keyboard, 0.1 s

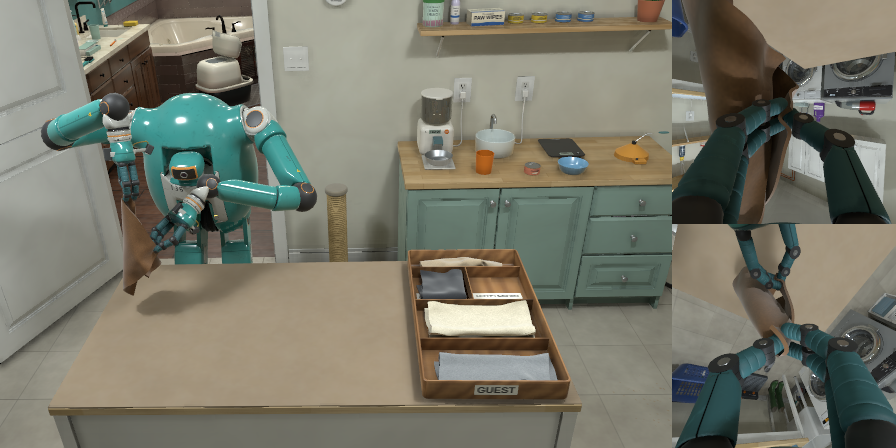R -576 713 1473, 5 96 -27, 56 -25 -79, 0, tips 0 -5 143, 12 5 144, -12 7 145. L -529 872 1470, -56 45 -69, 77 0 -63, 0, tips 0 7 146, 12 -4 147, -12 -4 147. Base. Camera 1878, -2 48 87, 100 3 0

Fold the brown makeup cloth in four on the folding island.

-
